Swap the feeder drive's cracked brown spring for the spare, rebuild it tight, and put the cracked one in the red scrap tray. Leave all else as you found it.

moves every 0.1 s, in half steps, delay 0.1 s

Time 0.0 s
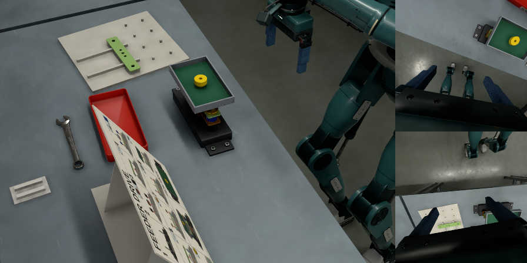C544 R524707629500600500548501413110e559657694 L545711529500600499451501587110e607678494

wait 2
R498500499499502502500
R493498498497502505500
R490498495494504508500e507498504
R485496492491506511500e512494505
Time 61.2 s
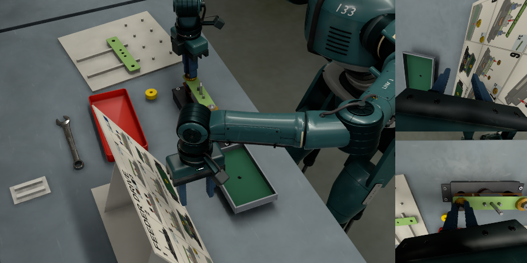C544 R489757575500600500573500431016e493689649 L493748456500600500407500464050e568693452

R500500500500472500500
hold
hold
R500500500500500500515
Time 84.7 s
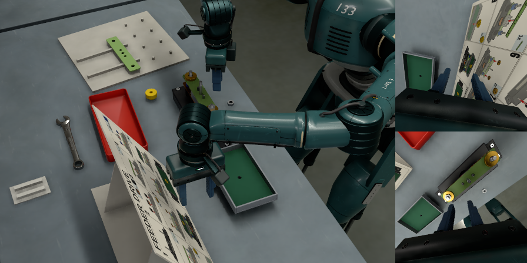C544 R505746545500600500529500596030e490674617 L493748456500600500407500464050e568693452

R483522463500570500500
R493522483500546500500
R499514496501522502500
hold
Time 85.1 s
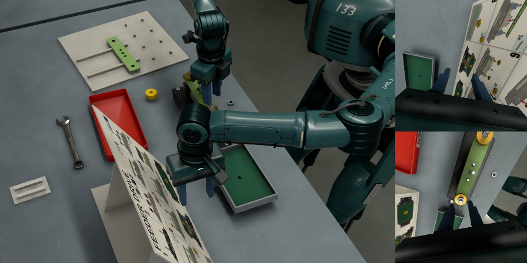C544 R502750540500600501562499579030e490675611 L493748456500600500407500464050e568693452

hold
hold
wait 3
R500512500
R498526501
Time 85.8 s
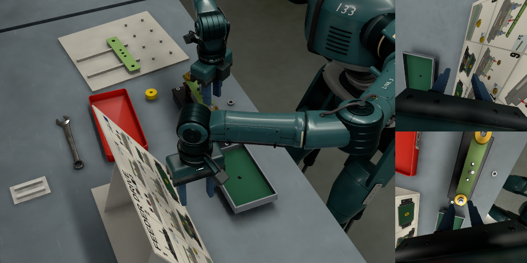C544 R502750540500600500562500579030e490675611 L494748456500600500407500464050e568693452

R498534501e496510495
R498534501e496510495
R500526500e497510497
R500518500e498508499
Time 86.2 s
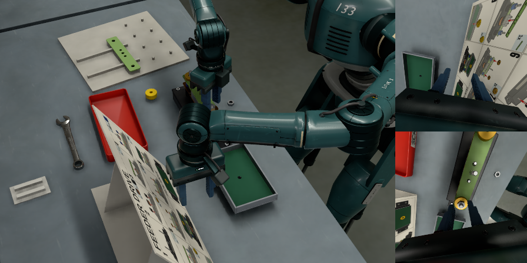C544 R502757540500600501562500579030e489677609 L494748456500600500407500464050e568693452

R500508500e498504501
Re499500502
R500504500499500498500
R500504500499500498470
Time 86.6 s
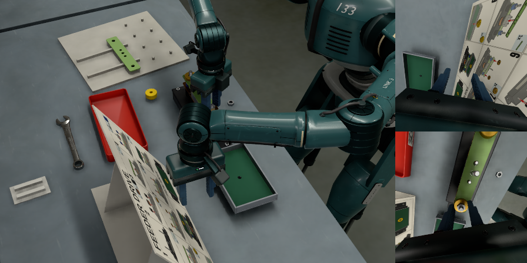C544 R502758540500600500562500579030e489678610 L494748456500600500407500464050e568693452

hold
hold
hold
hold
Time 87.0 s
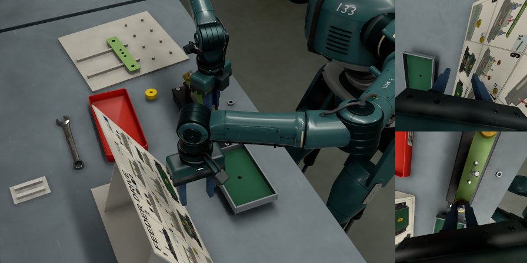C544 R502758540500600500562500579016e489678610 L494748456500600500407500464050e568693452

R500504500500500500500
hold
hold
R500504500500452500500
R500502500500404500500
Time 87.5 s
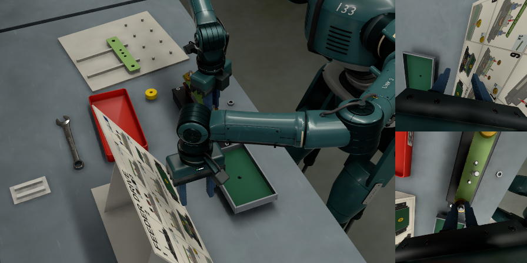C544 R502758540500600500553500585016e489678610 L494748456500600500407500464050e568693452

R500502500500380500500
R500502500498378499500
R500502500498380499500e497512503
R498502501498380501500
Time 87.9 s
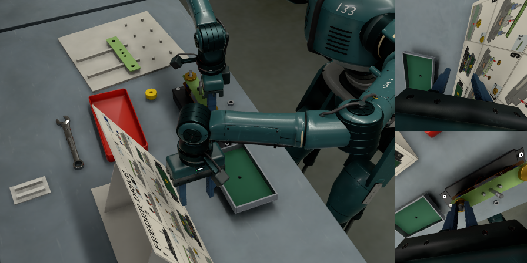C544 R502758540500600500470500595016e488682611 L494748456500600500407500464050e568693452

R498502501498378501500
R498502501498380501500
R498502501498380499500
R498502501498380499500e499510502
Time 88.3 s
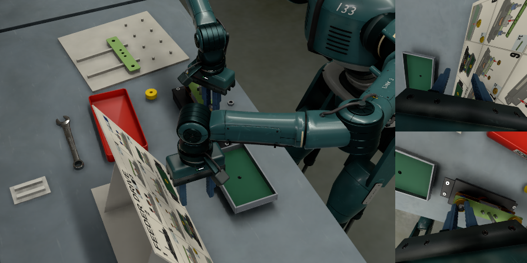C544 R502758540500600500408500539016e487685611 L494748456500600500407500464050e568693452

R498500501498380501500
R498500501498380501500
R498500501498380501500
R498500501498380501500
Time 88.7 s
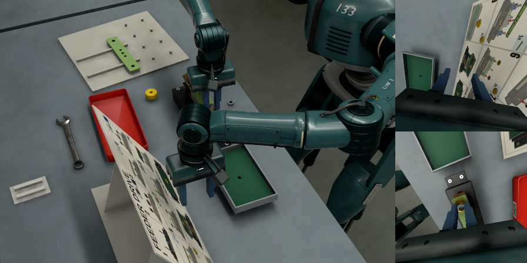C544 R502758540500600500411500454016e487687612 L494748456500600500407500464050e568693452

R498500501498380501500e499506502
R498500501500380500500
R498500501500380500500
R498500501498382501500
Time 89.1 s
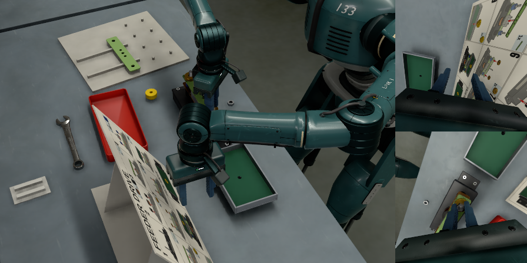C544 R502758540500600500478500403016e487689612 L494748456500600500407500464050e568693452

R498500501498382501500e499502504
R498500501498382501500
R498500501500380500500
R498498501498382501500
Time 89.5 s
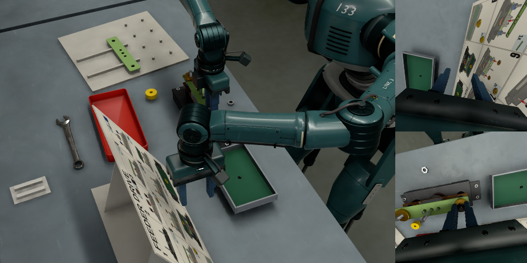C544 R502758540500600500559500420016e486690612 L494748456500600500407500464050e568693452

R498498501498396499500
R498500501499416498500
R498500501500446500500e500496500
R498500501500474500515
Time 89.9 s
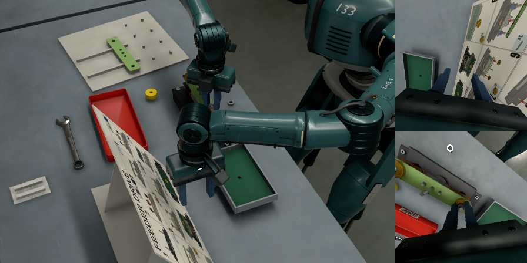C544 R502758540500600500595500468016e486691613 L494748456500600500407500464050e568693452

R498500501500492500510
hold
hold
R500498500500508500500
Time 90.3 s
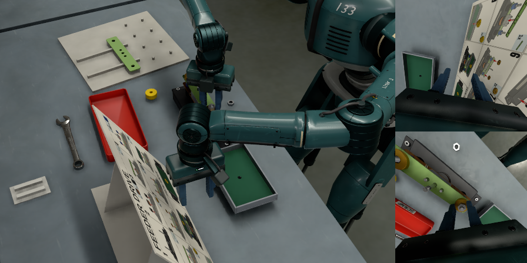C544 R502758540500600500596500472026e486691613 L493748456500600500407500464050e568693452

R500498500500548500500
R500500500500592500500
R502500499502616499500
R500500500502620499500e503488495
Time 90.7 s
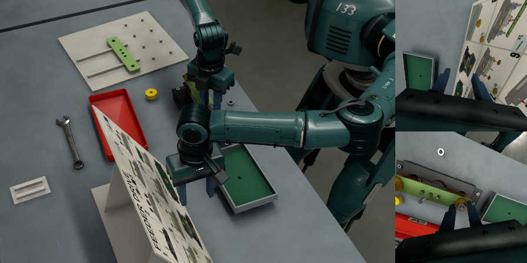C544 R502758540500600500575500434026e486691613 L494748456500600500407500464050e568693452

R499500498502620501500
R500500500502620501500
R500500500500620500500
R500500500500620500500
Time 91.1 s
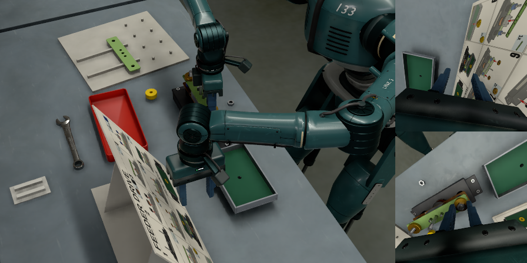C544 R502758540500600500486500401026e487688612 L494748456500600500407500464050e568693452

R500500500500620500500e502488499
R500500500502620499500
R500500500502620499500
R500498500502622501500
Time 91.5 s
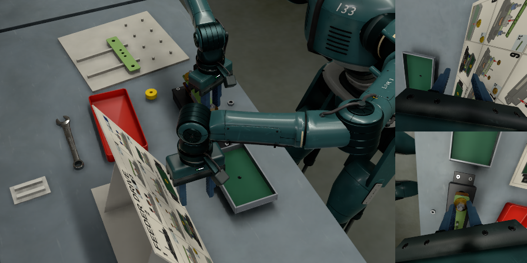C544 R502758540500600500415500447026e487687612 L494748456500600500407500464050e568693452

R500498500501620502500
R502500499500620500500e503486497
R500502500500620500500
R500500500502620499500
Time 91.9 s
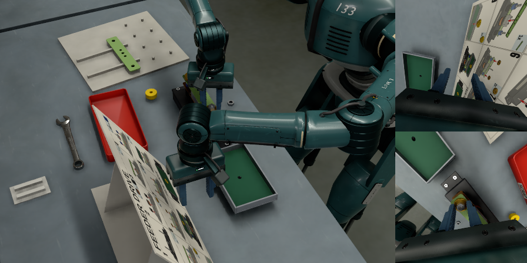C544 R502758540500600500405500531026e487684612 L494748456500600500407500464050e568693452

R500500500502620499500
R500500500502620499500e505482494
R500500500502620499500
R500498500502620501500
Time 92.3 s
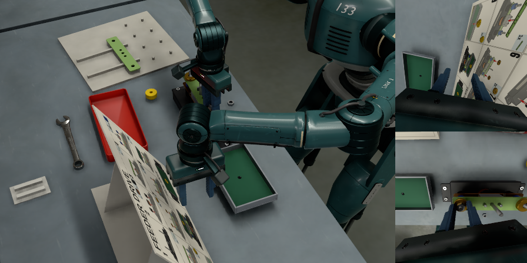C544 R502758540500600500462500593026e488681611 L494748456500600500407500464050e568693452

R500498500502620501500
R500500500500620500500
R500500500500620500500
R500500500502612499474e506482494
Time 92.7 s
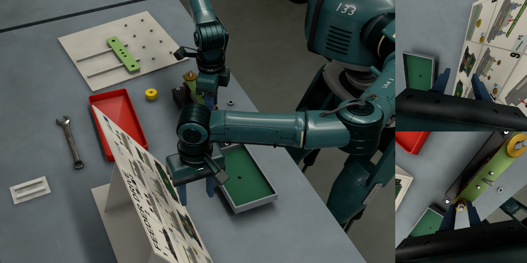C544 R502758540500600500547500588026e489678610 L494748456500600500407501464050e568693452

R500500500502572499500
hold
R499500498500504500500
R499500498500492500500
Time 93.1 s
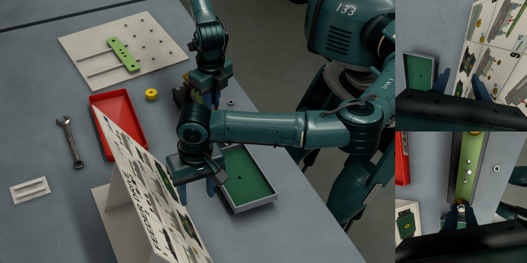C544 R502758540500600500573500569016e490677610 L494748456500600500407500464050e568693452

R499500498498452501500
R499498498498406501500
R500498500498384501500
R500498500498380501500e495512506
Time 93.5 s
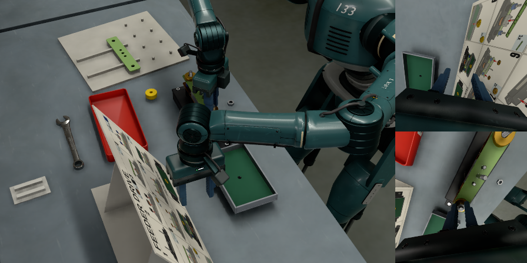C544 R502758540500600500525500597016e489679610 L493748456500600500407501464050e568693452

R500498500498380499500
R500498500498380499500
R500498500498380499500
R500498500498380501500e497510505
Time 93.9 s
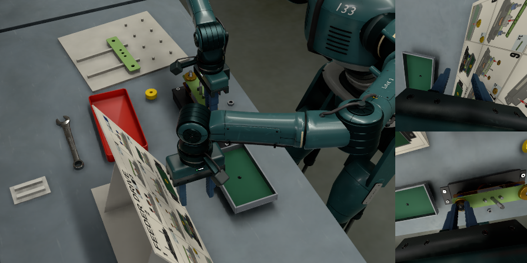C544 R502758540500600500442500582016e488683611 L493748456500600500407500464050e568693452

R500500500498380501500
R499500502498380501500
R499500502498380499500e499508502
R499500502498380499500
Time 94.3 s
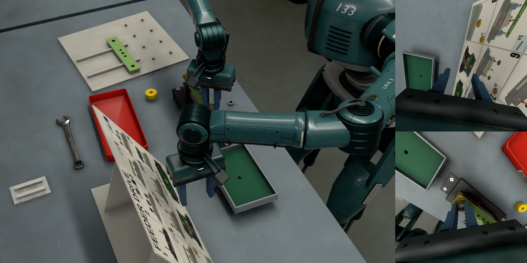C544 R502758540500600500400500508016e487685612 L494748456500600500407500464050e568693452

R499500502500380500500
R499500502500380500500
R499500502498378501500
R497500503498378501500e499508502
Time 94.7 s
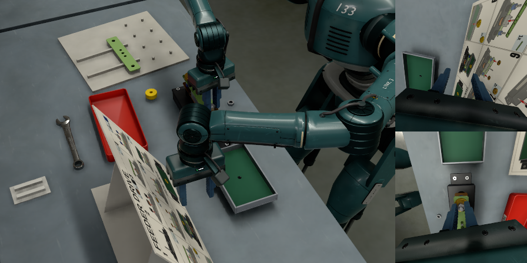C544 R502758540500600500430500429016e487687612 L494748456500600500407500464050e568693452

R496500501498380501500
R496498501500382500500
R496498501498382501500
R496498501498380501500e500504500
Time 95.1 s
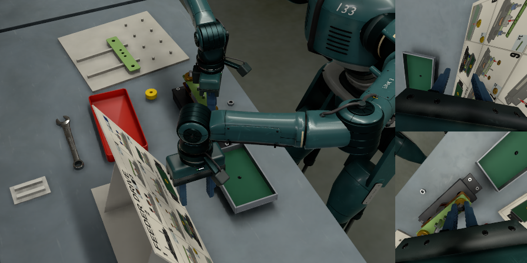C544 R503757540501600500509500400016e486690613 L494748456500600500407500464050e568693452

R496500501498380501500
R496500501498380501500
R496500499498380501500e499506502
R496500499498388501500
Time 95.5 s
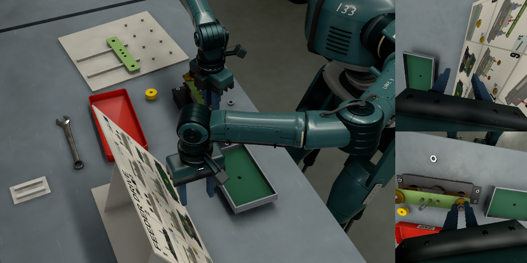C544 R502757540500600500582500443016e486691613 L494748456500600500407500464050e568693452

R498500499498428501500
R498500499498472501500
hold
hold
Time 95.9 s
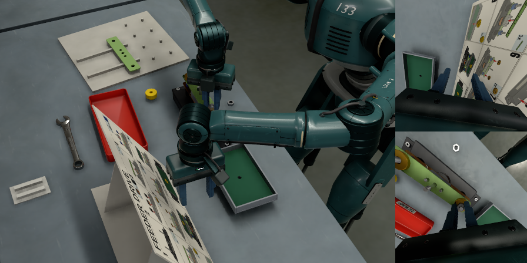C544 R502757540500600500596500473016e486691613 L494748456500600500407500464050e568693452

R498500499498502501515
R498500499498502501510
hold
hold
